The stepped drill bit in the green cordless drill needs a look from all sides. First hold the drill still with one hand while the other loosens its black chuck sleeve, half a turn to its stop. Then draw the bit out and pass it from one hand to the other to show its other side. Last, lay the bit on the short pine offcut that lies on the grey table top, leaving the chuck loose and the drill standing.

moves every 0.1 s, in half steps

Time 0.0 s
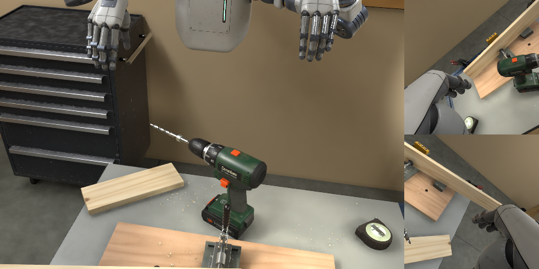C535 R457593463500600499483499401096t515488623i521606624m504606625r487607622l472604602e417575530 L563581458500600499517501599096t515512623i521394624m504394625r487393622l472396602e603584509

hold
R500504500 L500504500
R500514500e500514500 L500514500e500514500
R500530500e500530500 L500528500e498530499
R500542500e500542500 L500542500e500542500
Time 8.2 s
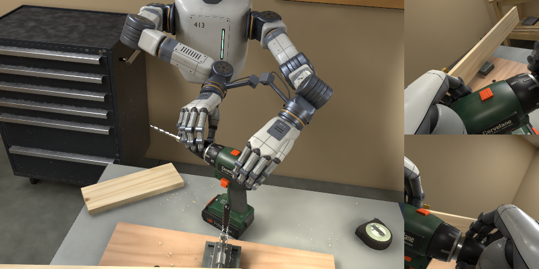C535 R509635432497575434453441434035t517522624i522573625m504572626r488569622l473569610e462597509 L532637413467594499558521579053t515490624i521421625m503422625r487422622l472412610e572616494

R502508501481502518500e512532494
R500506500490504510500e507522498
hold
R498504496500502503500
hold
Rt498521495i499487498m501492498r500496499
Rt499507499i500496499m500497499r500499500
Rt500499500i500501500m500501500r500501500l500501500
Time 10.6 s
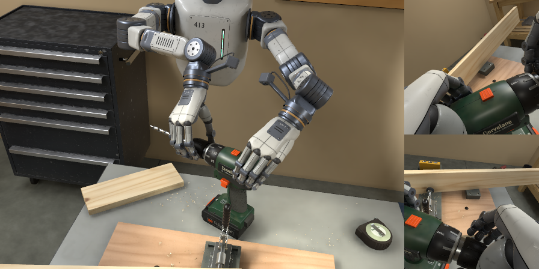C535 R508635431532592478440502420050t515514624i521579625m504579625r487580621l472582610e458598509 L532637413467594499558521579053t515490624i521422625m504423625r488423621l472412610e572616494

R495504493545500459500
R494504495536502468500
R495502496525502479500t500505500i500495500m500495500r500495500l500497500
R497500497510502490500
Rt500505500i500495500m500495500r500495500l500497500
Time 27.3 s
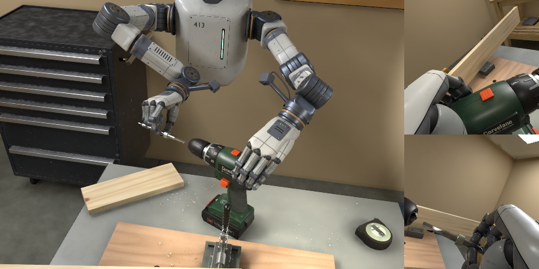C535 R480641448486569429454432443000t518538605i519557607m506545563r490541556l478542551e443592514 L532637413467594499558521579056t516493625i521420626m504422626r488422622l472412610e572616494

R479504504524498486500 L502498501t500504500i500495500m500495500r500495500l500495498
R480504499531498481500 L504488501t500513499i500484499m500483499r500484500l500490496
R478504498536496478500 L508474499t500509500i500486500m500485500r500485500l500492497
R478504495536496478500 L513456503t500504500i500491500
R478506495536496478500 L512442507499500502500i500499500m500498500l500499500
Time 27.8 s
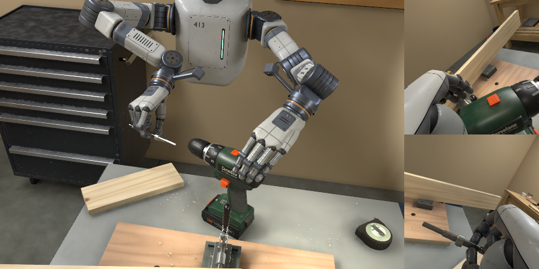C535 R475643448502588453446462425000t518538605i519557607m506545563r490543556l478542550e432589521 L534630413467594499558521579082t516502624i521405625m504405626r488406622l472403606e572612493

R480506497535498479500 L499448520492500507500
R480506497535498479500 L481460533487500510500
R480506497532496479500 L462480547484500513500
R481506498531496481500 L448490556482500516500
R480508497531498481500 L439498564479500517500
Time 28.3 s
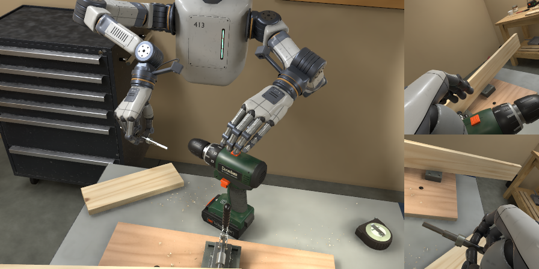C535 R471645449519596480444494417000t518538605i519557607m506545563r490543556l478542550e426589526 L527622422459590487555536576081t516501624i521406625m504406626r488405622l473404607e582624498

R481508495532498479500 L431498570477500520500t499499500
R478508495535498479500 L428498570475502521500
R478510495535496479500 L427500572475502521500
R480512497535496479500 L426510566474502523500
R481510498533496481500 L426524554474502523500
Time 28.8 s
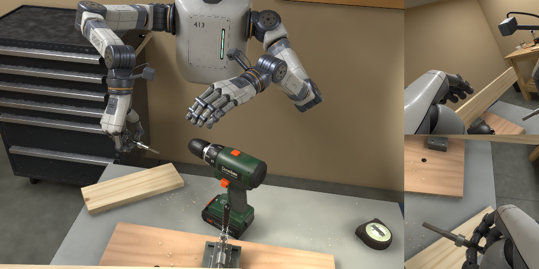C535 R465648449540591514450535421000t518538605i519557607m506545563r490543556l478542550e427593524 L506622441441573465543565562080t515501624i521406625m504406626r488405622l473404607e586642507

R485508496529498483500 L423540541473500524500
R488506496520498488500 L422556530470500525500
R493504499512498492500 L426564522471500523500
R497502500 L431564516472500522500
L439558515475500518500
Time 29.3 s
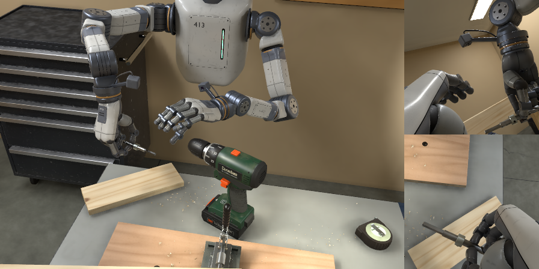C535 R464649449548584527455550426000t518538605i519557607m506545563r490543556l478542550e431597520 L485637447429548449527586542080t515501624i521406625m504406626r488405622l473404607e573662521

L457542509482500513500
L475524506490500510500
hold
hold
hold
hold
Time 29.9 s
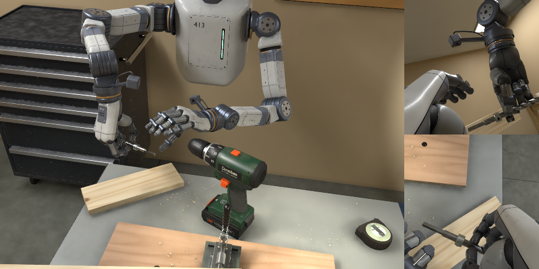C535 R463649449547584527455549426000t518538605i519557607m506545563r490543556l478542550e431597520 L481641448426540445522591536080t515501624i521406625m504406626r488405622l473404607e569666525

Rt501509496i502490494 L500500500
hold
Lt500502500i498497500m500511499r500506500l500501500
Lt500506500i496493500m501536484r500529493l501516504
Lt500510499i495490499m502545465r501549472l505544495
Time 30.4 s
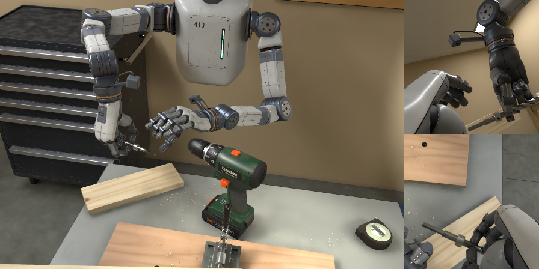C535 R463649448547584527455549426000t518538605i519557607m506545563r490543556l478542550e431597520 L481641448426540445522590536077t515503625i519402625m504421622r488416621l473409608e569666525

Lt501509498i496492498m502535454r502544453l507555470
Li498496499m502515467r502523455l505536452
Lr500504476l501511460
Lt500501500m500501495r501501494l500500484
Lr500500498l500499496
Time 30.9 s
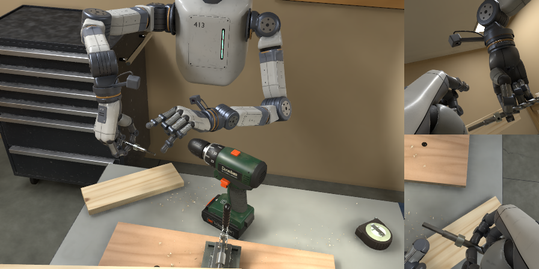C535 R463649449547584527455549426000t518538605i519557607m506545563r490543556l478542550e431597520 L481641448426540445522590536071t515512623i516395624m506456576r489459570l479462562e569666525

Ll501500498
Lt500493502i500504501r500500496l500499497
L497500497t500488501i500512501
L495502496i500512501
L491504495t500490499i500508499
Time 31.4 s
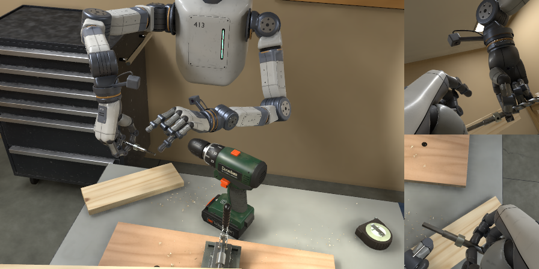C535 R463649449547584527455549426000t518538605i519557607m506545563r490543556l478542550e431597520 L480642447426540446522590537053t515501624i516409626m506457575r490460566l478461559e568666525

L487506494t500490494i500509489
L482506493t500488487i500511484
L482506493t500489484i500510484
L483506492t501490488i501509491
L483506492t501491495i500502499
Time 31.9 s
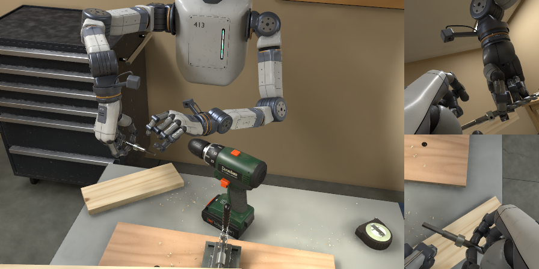C535 R463649449547584527454549426000t518538605i519557607m506545563r490543556l478542550e431597520 L475643445426540446522590537027t516483608i516425608m506457575r490460566l478461559e565665523

L482506493t500495498i500503499m500500499r500500499
L483508492t501496499i501505500r500501500
L483508492i501506499r500500501
L483506492r500500501
L482506493t500498500m500500501
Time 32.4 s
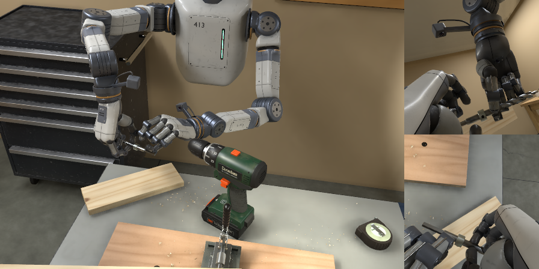C535 R463649449547584527454549426000t518538605i519557607m506545563r490543556l478542550e431597520 L471645443426540446522590537019t517478606i517430608m506457574r490460566l478461559e561664521

L482508493
L483508492t499499499i500503499m500499500r500500499
L486506492497500500500t500499500i499500500m500499500
L487504494i500499500m500500499
L490504497500500500500m500501500
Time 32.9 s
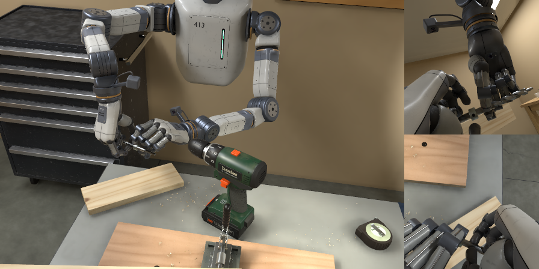C535 R463649448547584527454549426000t518538605i519557607m506545563r490543556l478542550e431597520 L466647441426539445522591536017t517476607i517431608m506456574r490460566l478461559e557663519

hold
hold
Lt500496500i500503500
Lt500495500i500505500
hold
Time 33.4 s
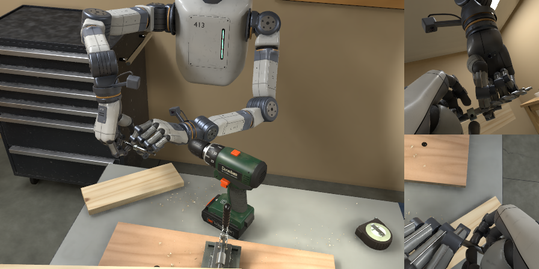C535 R463649449547584527455549426000t518538605i519557607m506545563r490543556l478542550e431597520 L466647441426539445522591536013t517473607i517433608m506457574r490460566l478461559e556663519

Li501505500
Li501505500
Lt501499500i501505500
Lt500498500i500505500
Lt500497500i500505500
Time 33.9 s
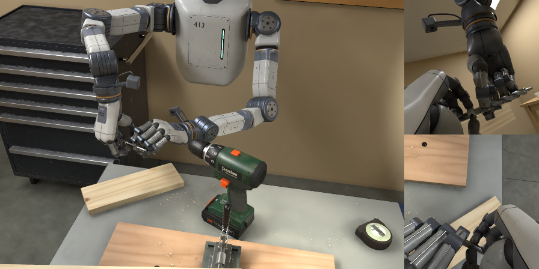C535 R463649448547584527454549426000t518538605i519557607m506545563r490543556l478542550e431597520 L466647441426539445522591536006t517469607i518440608m506457574r490460566l478461559e556663519

Lt500498500i500501500
Lt501497498i501503498m500499499
Lt501493495i502507495m500500497r500500497l501500498
Lt501489494i502511493m500500497
Lt501491495i502510494m500500497r500500497l501499497
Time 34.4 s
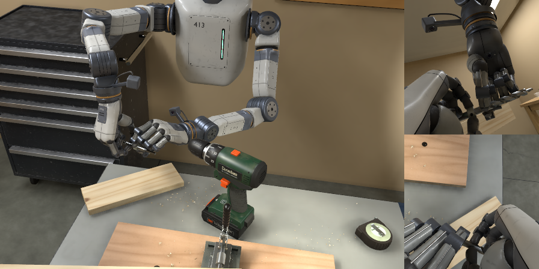C535 R463649449547584527455549426000t518538605i519557607m506545563r490543556l478542550e431597520 L466647441426539445522591536003t518467605i519441607m506457571r490460563l479461557e556663519

Lt501490496i502512495m500500497r500500497
Lm500500497l501500498
Rt501507497i502491494 Lm500500497r500500497l500500498
Rt500503499i501496498 L500500500m500500497l500500498
Rt500499500i500501500 Lt501490495m500500497r500499497l500500498
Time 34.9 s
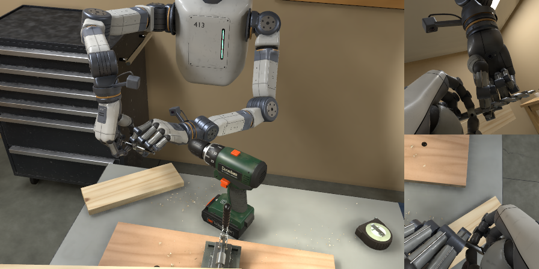C535 R463649449547584527454549426000t518538606i519557607m506545563r490543556l478542550e431597520 L466647441426539445522591536003t518467606i520442608m506457567r490460560l479460554e556663519

Rt500497500i499503500
Rt500496500i499504500 Lm500499498r500499498l500499498
Rt499490499i498511500m500499504r500498504l500498503
Rt500491500i499510500m500498507r500499504l500499503
Rt500492502m500498507r500498507l501498506 Li501511493m500499499r500499499l500499499
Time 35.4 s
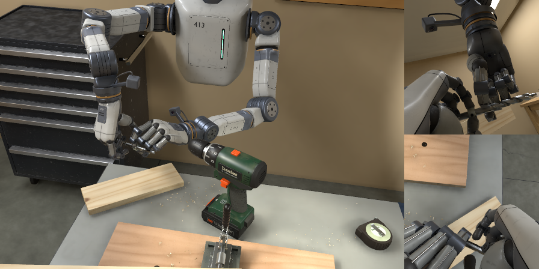C535 R463649448547584527455549426014t517527606i517569607m506543568r490542559l478541553e431597520 L466647441426539445522591536003t518467606i520442608m506456564r490459557l478459552e557663519

Rt500496501i500502500m500500506l501499503
Rm500501504r500500503
Rm500501503r500500502l500500502 Lr499499499
R496496499r500500502
R491488498m500500501r500500502
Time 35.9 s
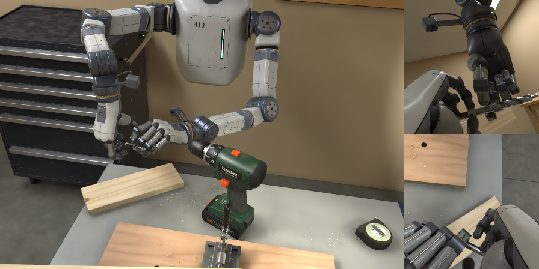C535 R463649448547584527454549426017t517525606i517570607m506544574r490541564l478539557e431597520 L466647441426539445522591536003t517467606i521442608m506455563r490458556l478458551e557663519

R483478499499500502500r500500502l500500502
R473470502496500502500
R457468512489498501500
R447470524483498502500
R461478520486498502500
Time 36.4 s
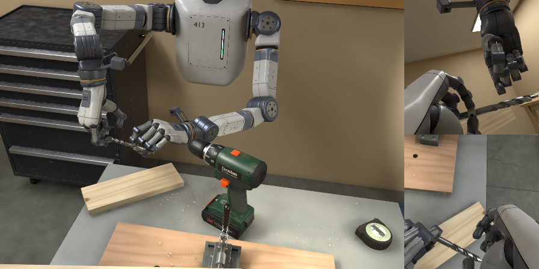C535 R452641451546587519454542421017t517525606i517570607m506544574r490541566l478539559e424594526 L466647441426539445522591536003t517467606i521442608m506455563r490458556l478458551e557663519

R485492509
hold
Lt503490495r500499500
R500500500500500500500
R500500500
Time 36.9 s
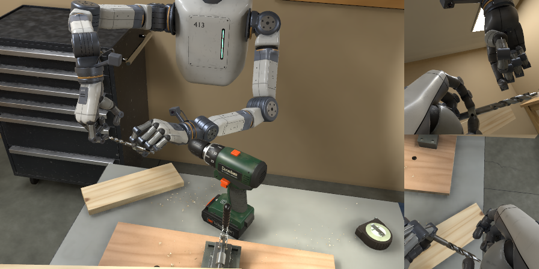C535 R452640452545587519455540421017t517525606i517570607m506544574r490541566l478539559e422594528 L466647441426539445522591536004t518467606i521442608m506455563r490457556l478458551e557663519

hold
hold
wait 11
R485496509493500502500 L492494504502500501500e511490483
R455486528481498505500 L489494507504498501500e540460450
R431476545471496505500 L499510502514488498500e562436429
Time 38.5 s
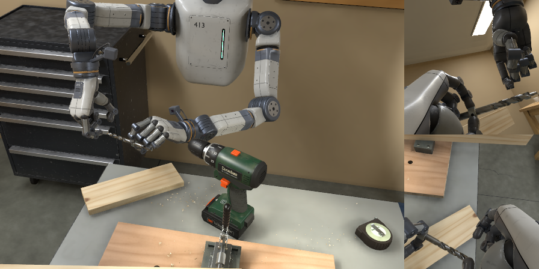C535 R445639455543590511454532417017t517525606i517570607m506544574r490541566l478539559e417594533 L464644443423536447520592533004t518467606i521442608m506455563r490457556l478458551e558661518

R422472553466494504500 L507528495528476494500e559430429
R425474552465494505500 L514554488546464488500
R428478548468496505500 L516576487558456482500
R436480541473496504500 L512586492564456477500
R452484531481496505500 L507582501563458479500
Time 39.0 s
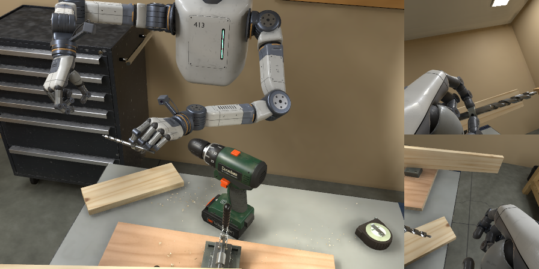C535 R426632467539591486457504410017t517525606i517570607m506544574r490541566l478539559e403600560 L466650442436551442510580560004t519467606i521442608m506455563r490457556l478458551e563652508

R472490519488498503500 L501560508551466484500
R488496508 L497528507536474493500
L496516505532474498500t503490495
L496518505531474499500
L496520505531474499500
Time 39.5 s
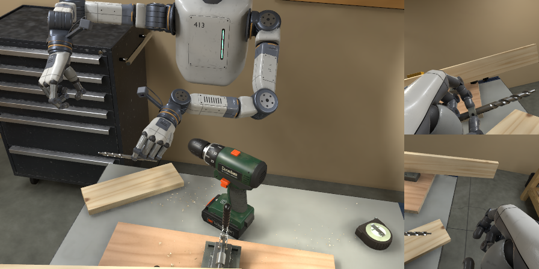C535 R424631468538591482458500409017t517525606i517570607m506544574r490541566l478539559e401601565 L465659444453573450494553584004t520467606i521442608m506455563r490457556l478458551e553651507

L499518502530474498500e449506513
L497518503531476497500e441512522
L499520504532476498500e439508525
L499520504531474499500e440498521
L499522502530474498500e442488515
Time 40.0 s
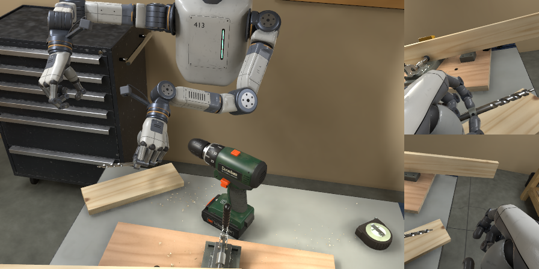C535 R424631468538591483458500409017t517525606i517570607m506544574r490541566l478539559e401601565 L465665446463586464476529593004t520467606i521442608m506455563r490457556l478458551e538652512

L497520500528474497500e446480510
L499516502528476497500e450474508
L500514500524478499500e457474506
L500500500500500500500
hold
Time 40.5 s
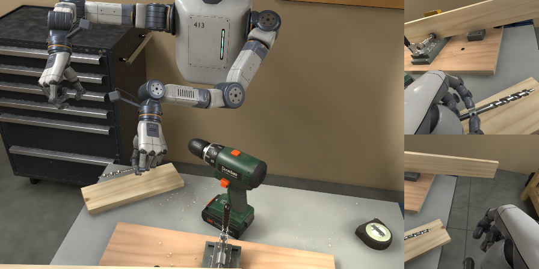C535 R424631468538591483458500409017t517525606i517570607m506544574r490541566l478539559e401601565 L465669447469592474463513592004t520467606i521442608m506455563r490457556l478458551e528648514

hold
hold
hold
hold
L503504500500502500500
L504510501498504499500
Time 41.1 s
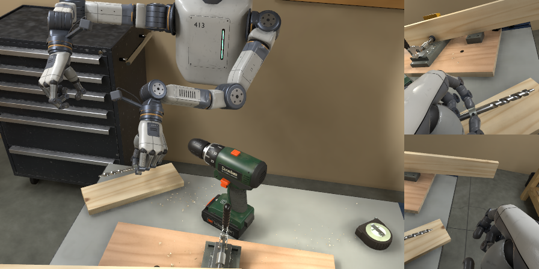C535 R424631468538591483458500409017t517525606i517570607m506544574r490541566l478539559e401601565 L466669446469592474463514592004t520467606i521442608m506455563r490457556l478458551e529649514

L509520502498508499500
L512526502498510499500
L514530501497510497500
L512530502496510499500e521524512
L509526502497508500500e516522513
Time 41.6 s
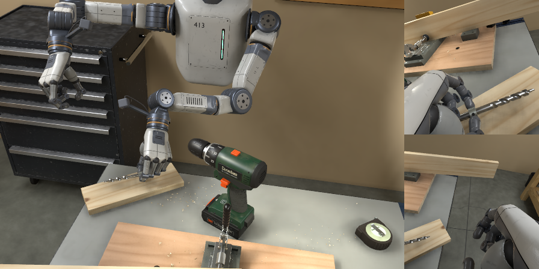C535 R424631468538591483458500409017t517525606i517570607m506544574r490541566l478539559e401601565 L468676447468591474472517594004t520467606i521442608m506455563r490457556l478458551e534654516

L507522501
L504516501500502500500
L502514501
L500508500
L500508500
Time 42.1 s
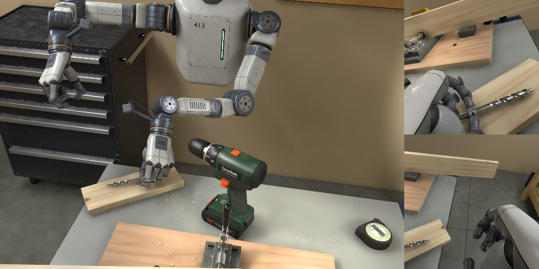C535 R424631468538591483458500409017t517525606i517570607m506544574r490541566l478539559e401601565 L469680447468591474474517595004t520467606i521441608m506455563r490457556l478458551e536656517

hold
L500508500
hold
Lt500491497i500512493
hold
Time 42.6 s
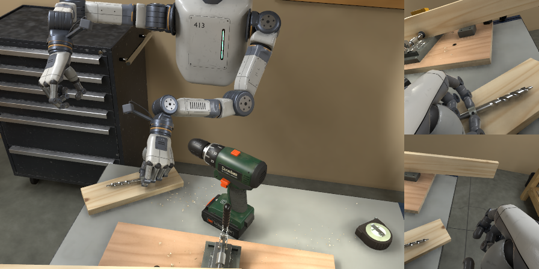C535 R424631468538591483458500409017t517525606i517570607m506544574r490541566l478539559e401601565 L469680447467591474474517595003t521466605i520441608m506455563r490457556l478458551e536656517

hold
hold
hold
Lt500493497i502510494
Lt500497499i501504498
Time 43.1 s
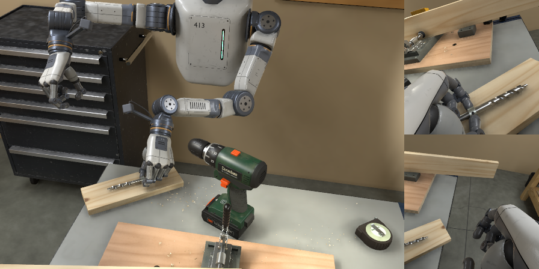C535 R424631468538591483458500409017t517525606i517570607m506544574r490541566l478539559e401601565 L469680447467591474474517595003t521466605i518441608m506455563r490457556l478458551e536656517

Lt500501500i500499500
Lt500503502i500498500
Lt500506501i500497499
Lt498509502i499492499m500501504r500502503l501502502
L500508500t496510502i499491499m500500506r500503504l501503503
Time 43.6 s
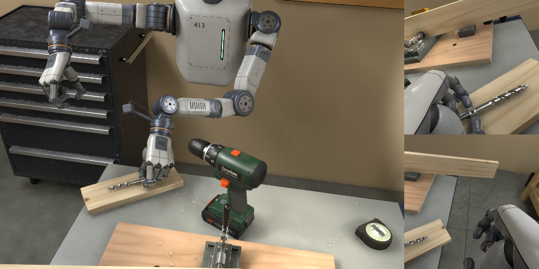C535 R424631468538591483458500409017t517525606i517570607m506544574r490541566l478539559e401601565 L469680447467591474474517595009t522470605i518436607m506455564r490457557l478459552e536656517

Lt495510502i499495500m500500506r500502507l500502505
Lt494509501m500500506l500500504
L500506503t494508501m500501505r500500504l501500503
L503500503500500497500t493506500m500501504l501500502
L503488503t494505501r500500502
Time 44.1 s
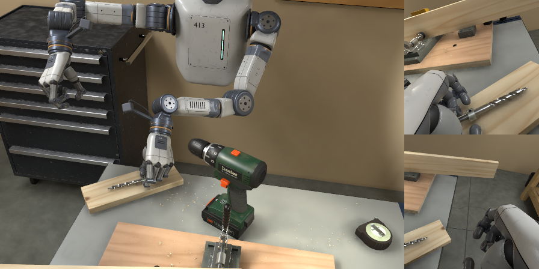C535 R424631468538591483458500409017t517525606i517570607m506544574r490541566l478539559e401601565 L469679447467591475474517595019t518478606i517431607m506456573r490460564l479461557e536656517

L505474504t496502500r500500502l500500502
L512462514494500501500t501497500
L524458527492502501500t504494499
L541460545489504501500t504495500e550522504
L551462561484504500500e565526509
